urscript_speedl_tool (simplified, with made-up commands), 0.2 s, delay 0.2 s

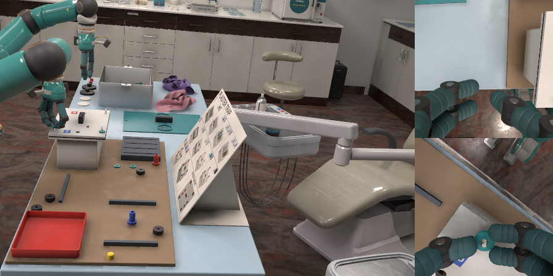R -407 581 1444, 1 100 -2, -72 2 69, 9, tips 0 -15 130, 12 12 131, -12 12 131. L -382 493 1752, 0 100 0, 4 0 -100, 11, tips 0 15 146, 12 -13 146, -12 -13 147. Base. Camera 720, 4 37 93, 99 -10 0

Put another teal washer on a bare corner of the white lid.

right: speedl(in_tool([-0.001, -0.002, 0.003, 0.00, 0.00, 0.00]), a=5)
right: rq_move(255)
right: set_thumb([0.000, -0.017, 0.008])
right: set_index([0.000, 0.013, 0.006])
right: set_middle([0.000, 0.014, 0.006])
left: speedl(in_tool([0.000, 0.000, 0.000, 0.00, 0.00, 0.00]), a=5)
left: rq_move(233)
left: set_thumb([0.000, 0.000, 0.000])
left: set_index([0.000, 0.000, 0.000])
left: set_middle([0.000, 0.000, 0.000])
set_base([0.000, 0.000, 0.00])
